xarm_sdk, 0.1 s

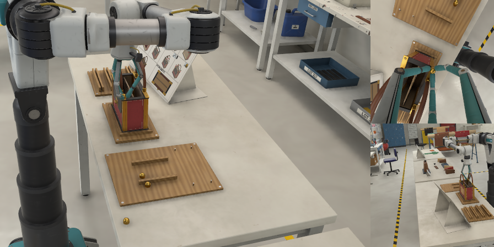R 316 40 161, 0 0 -100, -97 23 0, 12, tips 0 -12 199, 12 6 199, -10 7 199. Base. Camera -138 -1256 909, 41 75 -53, 90 -43 8
arm.set_servo_cartesian([315.8, 39.6, 161.5, -179.7, 0.0, -103.4])
arm.set_gripper_position(60)
arm.move_thumb(0.0, -12.0, 199.2)
arm.move_index(12.0, 6.4, 198.9)
arm.move_middle(-10.1, 6.9, 198.7)
base.move(0.0, 0.0, 0.0)

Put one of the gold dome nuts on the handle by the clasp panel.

arm.set_servo_cartesian([315.2, 39.8, 159.9, -179.8, 0.0, -103.5])
arm.set_gripper_position(0)
arm.move_thumb(0.0, -7.5, 197.7)
arm.move_index(3.5, 3.9, 196.4)
arm.move_middle(-3.6, 3.4, 196.7)
